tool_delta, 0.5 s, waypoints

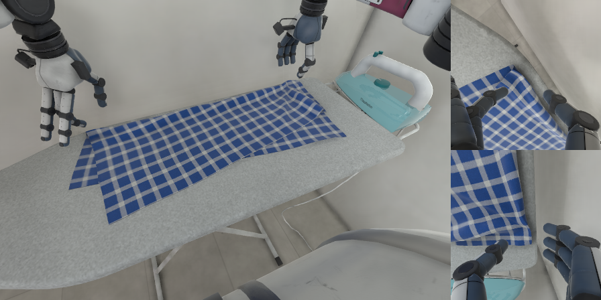R 211 307 619, -3 100 8, -38 -9 92, 54, tips 0 -37 145, 23 35 147, 0 35 146, -23 35 147. L -319 309 398, -3 100 8, 30 -7 95, 54, tips 0 37 145, 23 -102 130, 0 -35 146, -23 -103 129. Camera 1262, 0 75 66, 100 0 0

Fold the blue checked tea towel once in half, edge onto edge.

R500501494500500500501t500500499i500500500m500500500r500501500 L500501494500500500501t500500500i500500500m500500500r500500500
